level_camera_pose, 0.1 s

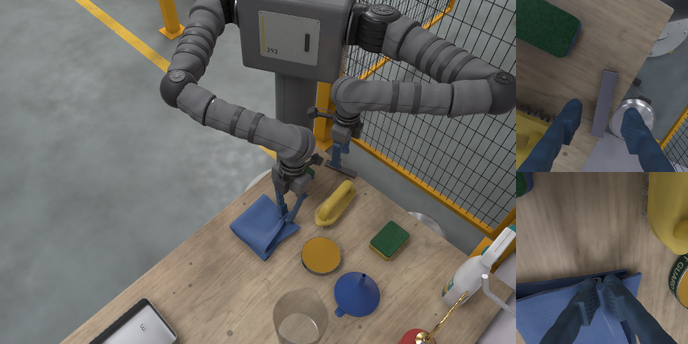R 31 1055 591, -8 96 -26, 74 -12 -66, 5. L 192 1014 762, 0 100 0, 48 0 87, 44. Camera 1086, -4 82 57, 100 5 0
R508764398492596474574488434005 L548754441500600500548500587044

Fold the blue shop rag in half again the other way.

R508761397492596474574488434007
